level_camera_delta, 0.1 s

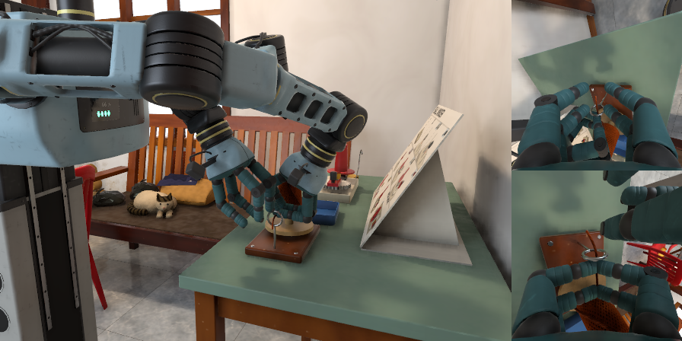R 41 235 672, -47 87 18, -80 -50 32, 0, tips 19 -5 108, 19 5 108, -19 5 108, -19 -4 108. L -1 206 607, 46 89 -9, -73 43 54, 20, tips 19 18 131, 19 -18 131, -19 -18 131, -19 18 131. Base. Camera 304, 0 21 98, 100 0 0

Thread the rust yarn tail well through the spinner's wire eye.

R500500500t500512489i500481481m500482481r500518482 L516521502500501500499t500501499i500500500m500500500r500500500 B500500500
